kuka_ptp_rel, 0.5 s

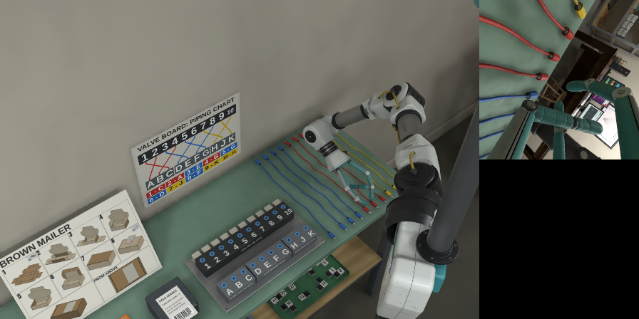R joints 66 81 -115 71 -61 102 11, 145 -492 51, -75 44 -49, -42 25 87, 49, tips 0 54 154, 17 10 199, -17 10 199. Torso joints 404. Base. Camera 153 752 1565, 23 -63 -74, -95 -32 -2

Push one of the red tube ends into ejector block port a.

PTP_REL {A1 -2.90, A2 -1.65, A3 -0.59, A4 -2.88, A5 2.35, A6 -2.73, A7 -1.76}
GRIP(48.6)
